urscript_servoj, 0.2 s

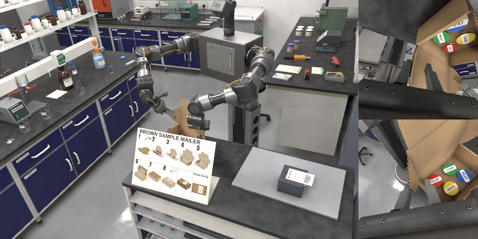R joints 92 19 -110 81 -67 46 2, 465 -106 1047, -56 34 -75, 49 87 4, 31. L joints 91 25 -110 86 -64 44 7, 456 134 1044, -54 -39 -75, 55 -83 4, 32. Torso joints 869. Base. Camera 1415 1117 1995, -53 -65 -54, -73 68 -9
servoj([1.6032, 0.3307, -1.9280, 1.4060, -1.1702, 0.7993, 0.0367]) # right
rq_move(183) # right
servoj([1.5936, 0.4427, -1.9188, 1.5033, -1.1228, 0.7617, 0.1142]) # left
rq_move(182) # left
set_torso([0.869])
set_base([0.000, 0.000, 0.0000])

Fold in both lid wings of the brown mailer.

servoj([1.5698, 0.3652, -1.8656, 1.4199, -1.1421, 0.7525, 0.1383]) # right
rq_move(172) # right
servoj([1.5625, 0.4740, -1.8632, 1.5108, -1.0920, 0.7230, 0.2098]) # left
rq_move(170) # left
